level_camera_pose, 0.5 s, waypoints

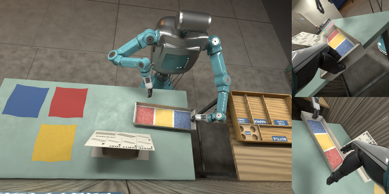R 147 1079 568, 0 100 -1, 33 0 -94, 96, tips 15 -12 123, 21 105 124, 4 106 126. L 565 1241 391, -10 99 1, 99 10 -8, 5, tips 15 -38 124, 21 -57 125, 4 -57 125. Base. Camera 2076, 11 90 42, 99 -13 0
R537770392500600499533500406096t500500500i500500500m500500500 L641810348490599501599510492005t500500500i500500500m500500500 B500500500

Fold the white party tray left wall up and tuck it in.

R537770392500600500534500406096 L637810351490599501599510493000t501486495i500509496m500506498
